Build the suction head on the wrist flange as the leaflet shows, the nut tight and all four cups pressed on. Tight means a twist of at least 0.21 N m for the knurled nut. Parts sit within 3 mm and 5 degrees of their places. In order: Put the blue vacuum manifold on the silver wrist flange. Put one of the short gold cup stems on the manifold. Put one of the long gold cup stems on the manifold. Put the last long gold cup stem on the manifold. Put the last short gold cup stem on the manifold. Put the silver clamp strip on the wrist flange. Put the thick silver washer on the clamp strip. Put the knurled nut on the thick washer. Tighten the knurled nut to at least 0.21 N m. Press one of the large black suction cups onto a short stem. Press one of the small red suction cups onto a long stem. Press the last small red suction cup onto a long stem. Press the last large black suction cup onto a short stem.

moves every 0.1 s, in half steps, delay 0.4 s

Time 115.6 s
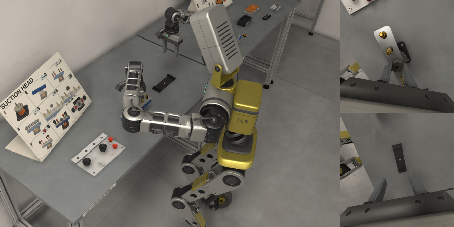C544 R513770639500600500419500558060e568744676 L474798570500600500471500596028e478749499

L500500503500552500500e500500503
L500500503500534500500e500502500
hold
hold
hold
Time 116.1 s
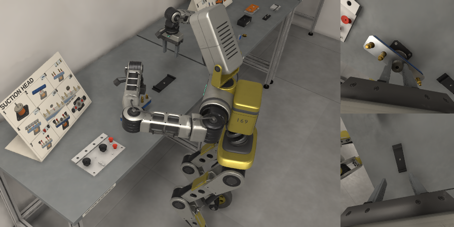C544 R513770639500600500419500558060e568744676 L475798570500600500519500598028e478749499

L500500503500504500515
L500500503500502500510
hold
hold
L498496499
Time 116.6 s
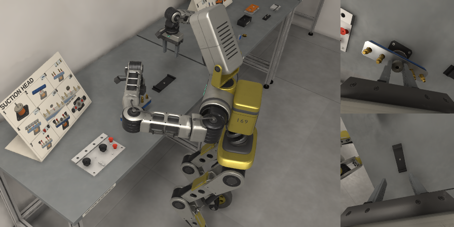C544 R513770639500600500419500558060e568744676 L475798570500600500532500595028e478749499

L501470498
L501442496500498500500
L491438478500486500500
L481454459500474500505
L474478448500466500500
